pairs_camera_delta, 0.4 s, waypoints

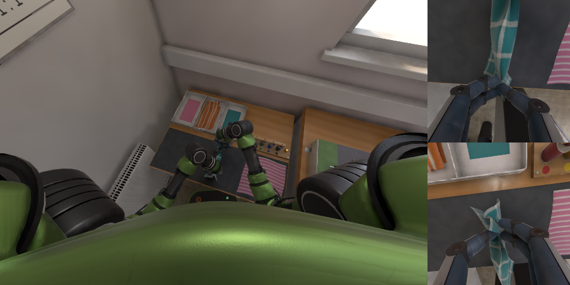R 55 12 824, 0 41 91, 94 31 -14, 0, tips 0 -8 143, 12 8 145, -12 8 145. L -6 156 760, 0 41 91, 94 31 -14, 0, tips 0 6 143, 12 -7 145, -12 -8 145. Base. Head -3 66. Camera 877, 0 -41 -91

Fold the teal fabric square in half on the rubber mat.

R: position x=+0 y=-1 z=-1 rotation rx=-0.1 ry=+0.0 rz=+0.0 thumb thumb_x=+0 thumb_y=+6 thumb_z=-3 index index_x=+0 index_y=-6 index_z=-2 middle middle_x=+0 middle_y=-6 middle_z=-2 | L: position x=+0 y=+0 z=-2 rotation rx=+0.0 ry=+0.0 rz=+0.0 thumb thumb_x=+0 thumb_y=-8 thumb_z=-3 index index_x=+0 index_y=+7 index_z=-3 middle middle_x=+0 middle_y=+6 middle_z=-2 | base forward=+0 left=+0 turn_left=+0.0 | head pan=-0.1 tilt=-0.1
